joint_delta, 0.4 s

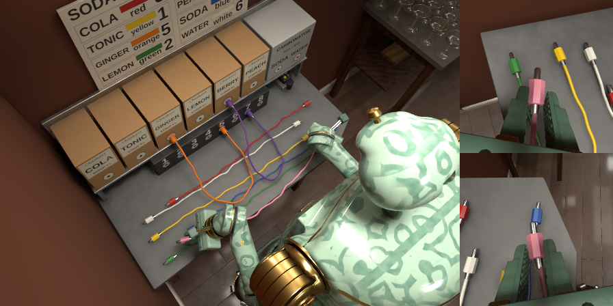R joints -10 -2 -13 120 -1 -126 119, 307 -297 103, 18 -61 -77, -96 -28 0, 17. L joints -16 8 -14 129 5 -119 109, 298 313 114, 32 55 -77, 87 -49 0, 18. Torso joints 479. Base. Camera 54 369 1212, 33 -27 -90, -61 -79 2

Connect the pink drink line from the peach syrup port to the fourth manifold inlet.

R527520461593551465361483 L563497428546540459388482 B500500500
